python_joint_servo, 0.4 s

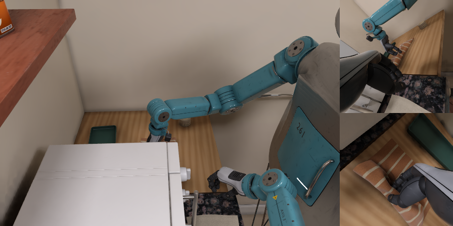R joints 38 23 -28 79 32 -98 26, 469 -246 938, -53 6 -84, 84 -9 -54, 10, tips 15 32 124, 21 57 125, 5 58 124. L joints 64 28 -104 128 6 -60 71, 316 -39 1000, 16 -19 -97, -63 73 -25, 18, tips 15 -31 125, 21 -63 126, 4 -63 125. Torso joints 441. Base. Camera 542 472 1704, -10 -79 -60, -99 13 0
right.servo_j([0.655, 0.402, -0.486, 1.379, 0.562, -1.707, 0.461])
right.gripper.move(0.010)
right.move_thumb(0.015, 0.032, 0.124)
right.move_index(0.021, 0.057, 0.125)
right.move_middle(0.005, 0.058, 0.124)
left.servo_j([1.125, 0.490, -1.821, 2.234, 0.097, -1.048, 1.239])
left.gripper.move(0.018)
left.move_thumb(0.015, -0.031, 0.125)
left.move_index(0.021, -0.063, 0.126)
left.move_middle(0.004, -0.063, 0.125)
torso.move(0.441)
base.move(0.000, 0.000, 0.000)

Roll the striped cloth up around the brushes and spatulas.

right.servo_j([0.623, 0.424, -0.485, 1.455, 0.520, -1.635, 0.471])
right.gripper.move(0.026)
right.move_thumb(0.015, 0.025, 0.125)
right.move_index(0.021, 0.068, 0.126)
right.move_middle(0.005, 0.069, 0.126)
left.servo_j([1.125, 0.490, -1.820, 2.233, 0.097, -1.047, 1.238])
left.move_middle(0.004, -0.064, 0.125)
